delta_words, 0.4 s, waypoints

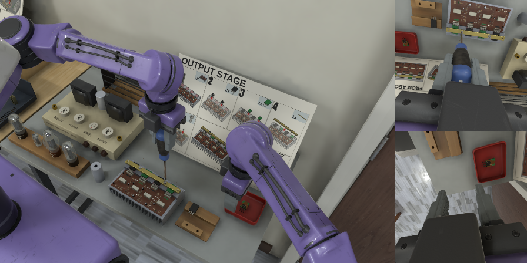R 122 735 422, 0 100 0, 54 0 84, 46. L -54 656 527, 0 100 -1, -83 1 56, 29. Base. Camera 1709, 3 76 65, 100 -4 0

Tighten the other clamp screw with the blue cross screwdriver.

R right 0 tipaway 0 L left 2 up 1 ccw 65 close 29 B500500500
